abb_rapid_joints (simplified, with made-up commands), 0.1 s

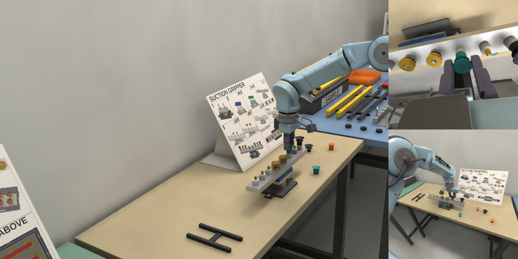R joints 16 37 14 86 -29 68 -18, 622 -74 129, 0 0 -100, 0 -100 0, 26. Torso joints 497. Base. Camera 28 1241 715, 56 -76 -34, -81 -58 -5
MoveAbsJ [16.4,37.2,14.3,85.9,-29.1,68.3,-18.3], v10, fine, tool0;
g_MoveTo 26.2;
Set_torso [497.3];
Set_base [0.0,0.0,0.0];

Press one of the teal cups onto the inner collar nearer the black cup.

MoveAbsJ [16.3,37.5,14.3,86.3,-28.9,67.4,-17.8], v30, fine, tool0;
g_MoveTo 0.0;
